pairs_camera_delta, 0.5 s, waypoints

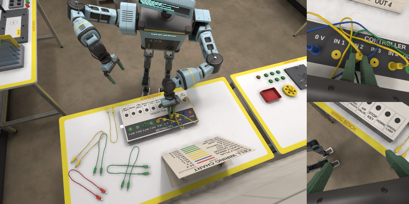R -223 -171 1026, 38 57 73, -37 81 -45, 110. L 118 80 1062, 13 87 47, -95 25 -20, 12. Base. Camera 1056, 7 -46 -88

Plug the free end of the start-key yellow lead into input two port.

R: position x=+0 y=+0 z=+0 | L: position x=+1 y=+2 z=+5 rotation rx=+0.0 ry=+0.0 rz=-0.1 grip=-12 | base forward=+0 left=+0 turn_left=+0.0
